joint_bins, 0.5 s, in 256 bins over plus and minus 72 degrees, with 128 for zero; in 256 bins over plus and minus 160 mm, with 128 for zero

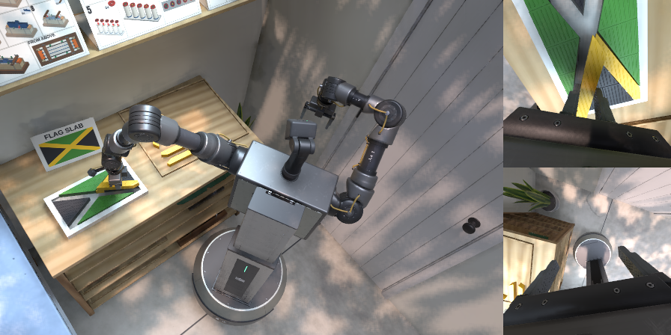R joints 139 3 -113 99 -62 45 -172, 455 -26 274, 0 0 -100, 0 -100 0, 110. L joints 32 147 -119 116 -14 20 1, -118 635 83, 0 0 -100, 86 52 0, 25. Torso joints 680. Base. Camera -751 62 1574, 54 5 -84, 35 -92 17

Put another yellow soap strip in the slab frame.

128 128 128 129 128 128 128 255 128 128 123 128 133 127 131 48 129 128 128 128
